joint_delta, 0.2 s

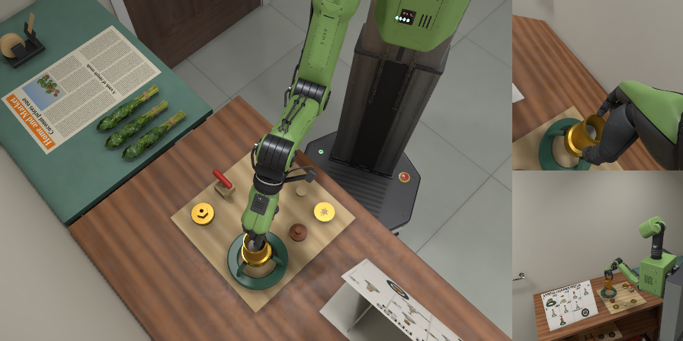R joints 23 3 102 -87 4, 585 -177 209, 0 0 -100, 100 -7 0, 37, tips 15 11 124, 15 82 125, 6 44 74, -10 40 66. Torso joints 848. Camera 912 -24 1271, -39 -19 -90, -36 93 -4

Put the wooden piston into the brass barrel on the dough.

R441470551508457500t500500500i500500500m500500500r500500500
